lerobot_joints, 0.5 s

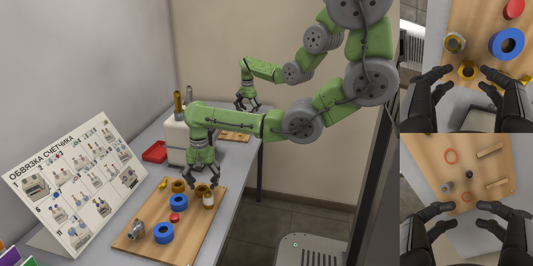R joints 37 22 1 69 144 111 127, 455 -481 745, 0 0 -100, 94 -34 0, 33, tips 18 -25 130, 18 24 131, -18 24 130, -18 -24 131. L joints -5 -16 50 57 144 112 -15, 463 162 763, 0 0 -100, 96 29 0, 50, tips 18 33 147, 18 -33 147, -18 -33 147, -18 33 146. Torso joints 737. Base. Camera 147 891 1370, 35 -81 -46, -93 -36 -7
{"right_j1.pos": 37.0, "right_j2.pos": 22.2, "right_j3.pos": 0.5, "right_j4.pos": 68.8, "right_j5.pos": 143.6, "right_j6.pos": 111.3, "right_j7.pos": 126.7, "right_grip.pos": 26, "right_thumb_x.pos": 18.4, "right_thumb_y.pos": -24.6, "right_thumb_z.pos": 130.4, "right_index_x.pos": 18.4, "right_index_y.pos": 24.4, "right_index_z.pos": 130.7, "right_middle_x.pos": -18.4, "right_middle_y.pos": 24.3, "right_middle_z.pos": 130.2, "right_ring_x.pos": -18.4, "right_ring_y.pos": -24.2, "right_ring_z.pos": 130.6, "left_j1.pos": -5.2, "left_j2.pos": -16.1, "left_j3.pos": 50.3, "left_j4.pos": 57.3, "left_j5.pos": 143.5, "left_j6.pos": 111.8, "left_j7.pos": -14.6, "left_grip.pos": 40, "left_thumb_x.pos": 18.3, "left_thumb_y.pos": 33.0, "left_thumb_z.pos": 146.7, "left_index_x.pos": 18.4, "left_index_y.pos": -33.1, "left_index_z.pos": 146.7, "left_middle_x.pos": -18.4, "left_middle_y.pos": -32.7, "left_middle_z.pos": 146.8, "left_ring_x.pos": -18.4, "left_ring_y.pos": 32.9, "left_ring_z.pos": 146.4, "t1.pos": 737.0, "forward.pos": 0.0, "left.pos": 0.0, "turn_left.pos": 0.0}

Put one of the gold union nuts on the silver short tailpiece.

{"right_j1.pos": 37.0, "right_j2.pos": 22.2, "right_j3.pos": 0.5, "right_j4.pos": 68.7, "right_j5.pos": 143.6, "right_j6.pos": 111.3, "right_j7.pos": 126.7, "right_grip.pos": 26, "right_thumb_x.pos": 18.4, "right_thumb_y.pos": -24.7, "right_thumb_z.pos": 130.4, "right_index_x.pos": 18.4, "right_index_y.pos": 24.1, "right_index_z.pos": 130.3, "right_middle_x.pos": -18.4, "right_middle_y.pos": 24.5, "right_middle_z.pos": 130.3, "right_ring_x.pos": -18.4, "right_ring_y.pos": -24.3, "right_ring_z.pos": 130.3, "left_j1.pos": -5.2, "left_j2.pos": -13.8, "left_j3.pos": 47.3, "left_j4.pos": 55.9, "left_j5.pos": 145.0, "left_j6.pos": 108.7, "left_j7.pos": -12.2, "left_grip.pos": 40, "left_thumb_x.pos": 18.3, "left_thumb_y.pos": 33.5, "left_thumb_z.pos": 146.6, "left_index_x.pos": 18.4, "left_index_y.pos": -33.7, "left_index_z.pos": 146.3, "left_middle_x.pos": -18.4, "left_middle_y.pos": -32.4, "left_middle_z.pos": 146.9, "left_ring_x.pos": -18.4, "left_ring_y.pos": 33.0, "left_ring_z.pos": 146.4, "t1.pos": 737.0, "forward.pos": -0.1, "left.pos": -0.1, "turn_left.pos": 0.0}
